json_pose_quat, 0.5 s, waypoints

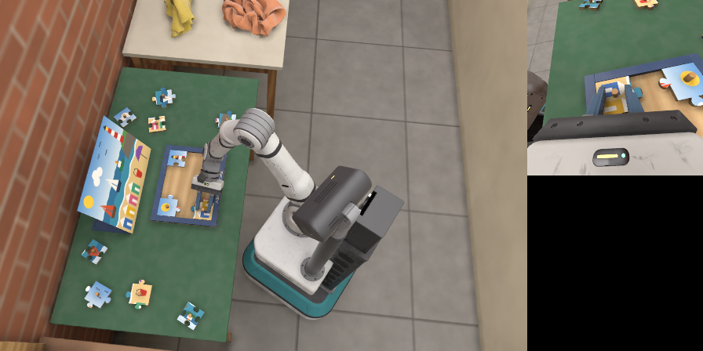R 387 203 32, -27 73 -62, 93 36 1, 34. Base. Camera -77 502 1560, 21 -33 -92, -82 -57 1
{"arm": {"position": [0.387, 0.203, 0.032], "rotation": [0.357, -0.509, -0.742, -0.250], "gripper": 0.034}, "base": [0.000, 0.000, 0.000]}

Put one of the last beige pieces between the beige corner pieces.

{"arm": {"position": [0.388, 0.210, 0.062], "rotation": [0.358, -0.514, -0.739, -0.249]}}
